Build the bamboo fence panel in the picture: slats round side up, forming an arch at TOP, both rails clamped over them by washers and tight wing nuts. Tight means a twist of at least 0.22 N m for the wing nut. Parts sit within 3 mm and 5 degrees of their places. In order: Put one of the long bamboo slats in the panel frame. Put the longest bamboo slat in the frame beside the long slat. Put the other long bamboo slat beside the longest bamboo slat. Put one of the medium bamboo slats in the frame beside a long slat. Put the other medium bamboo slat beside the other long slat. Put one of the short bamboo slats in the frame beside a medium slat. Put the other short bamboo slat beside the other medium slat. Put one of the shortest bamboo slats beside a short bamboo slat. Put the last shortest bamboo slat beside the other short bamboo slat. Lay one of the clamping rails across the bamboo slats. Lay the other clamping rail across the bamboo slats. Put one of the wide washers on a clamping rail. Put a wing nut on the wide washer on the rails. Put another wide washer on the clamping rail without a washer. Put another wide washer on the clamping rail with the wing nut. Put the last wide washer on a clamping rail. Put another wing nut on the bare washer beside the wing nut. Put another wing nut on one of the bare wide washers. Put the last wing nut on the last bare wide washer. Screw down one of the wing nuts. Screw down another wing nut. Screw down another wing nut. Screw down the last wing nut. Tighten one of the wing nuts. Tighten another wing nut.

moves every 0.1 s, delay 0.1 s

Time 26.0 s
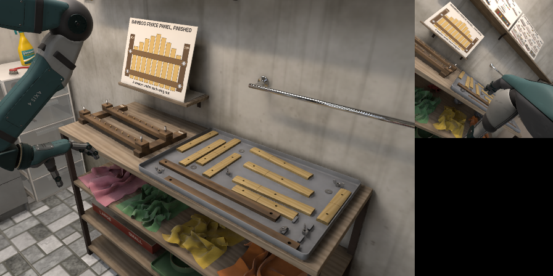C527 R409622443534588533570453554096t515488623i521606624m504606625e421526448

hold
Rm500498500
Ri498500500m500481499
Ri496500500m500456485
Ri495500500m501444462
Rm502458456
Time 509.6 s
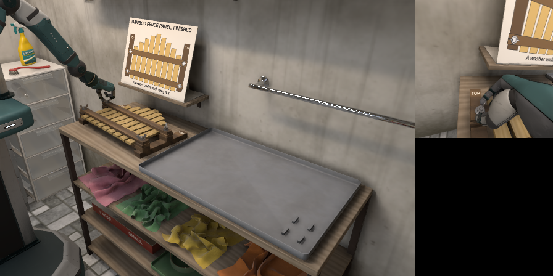C527 R374640628479588543596509528009t509530624i516564626m506544572e325523552

R500500500500500500500
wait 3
R500500500500499499500
R500500499498491491500
R500500499495483483500t506497501i499502500m500500501
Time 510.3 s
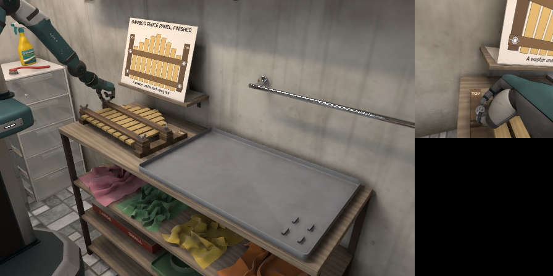C527 R374639628479588543595508529009t509530624i516564626m506544573e325523552

R499498500493480481500t505495500i499504499
R499494501492482484500t504495500i500504500m500500501
R499489501493487490500t503496500i500504500
R499485500496493494500t501498500i500502500
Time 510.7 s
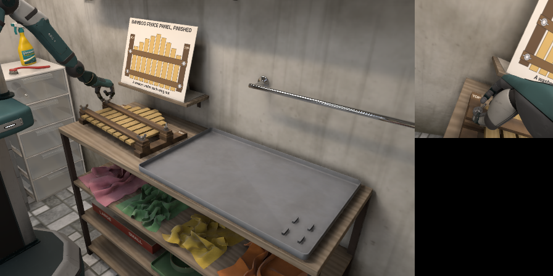C527 R374638628493595529583490555015t515526624i515568625m507544574e324523552

R499482500
R499483500499499499500
R500489500
R500496500500500500500
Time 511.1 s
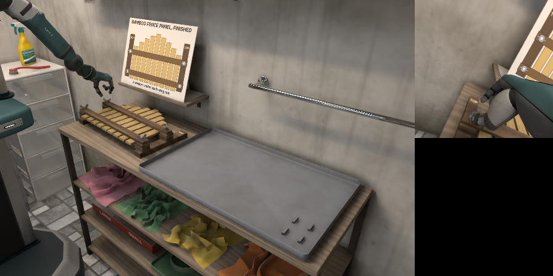C527 R374632628495596527580488559017t515524624i515569625m507544574e321519549

hold
hold
hold
B494500500
B484500500
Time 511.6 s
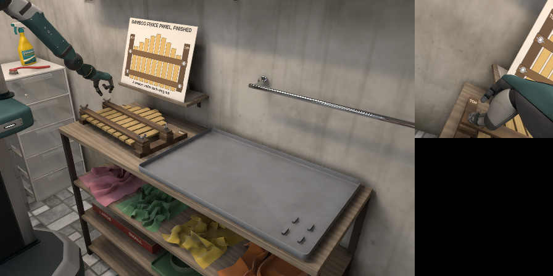C527 R374631628495596527580488559017t515524624i515569625m507544574e321519548

B472500500
B461500500
B450500500
B442500500
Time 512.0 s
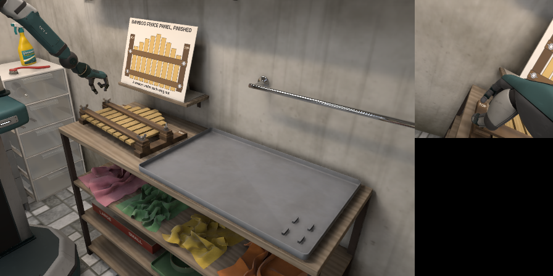C527 R367631634495596527580488559017t515524624i515569625m507544574e313519555

B436500500
B433500500
B431500499
B431500499
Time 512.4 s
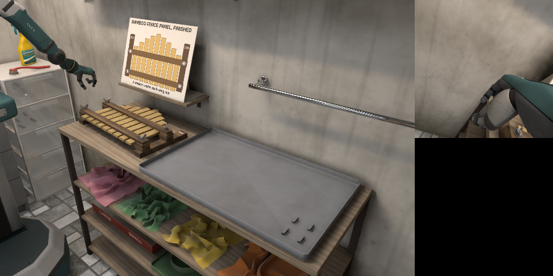C527 R344631652495596527580488558017t515524624i515569625m507544574e293519571

B434500500
B438500500
B445500500
B454500500
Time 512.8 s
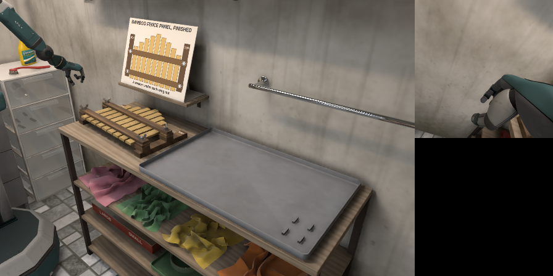C527 R326631668495596527580488558017t515524624i515569625m507544574e272519588

B464500500
B476500500
B488500500
hold
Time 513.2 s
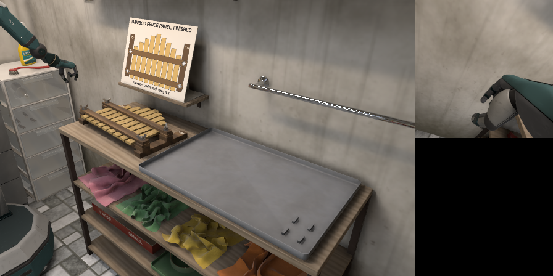C527 R313631678495596527580488558017t515524624i515569625m507544574e260519598

hold
hold
hold
R506500488497498497500t500505500i500496500
